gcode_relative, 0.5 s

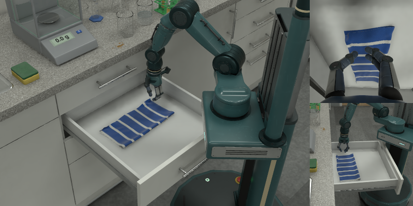R 344 -272 694, 4 -3 -100, -71 70 -5, 15, tips 0 -15 122, 10 14 123, -10 15 123. Camera 307 1174 1853, 2 -77 -64, -100 -2 0

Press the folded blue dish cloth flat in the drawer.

G91 G1 X9.6 Y-24.1 Z-41.6 A-1.5 B-1.6 C0.6 S0.0
M100 (thumb) 0.0 7.0 0.8
M100 (index) 0.0 -9.4 0.0
M100 (middle) 0.0 -7.1 -0.1
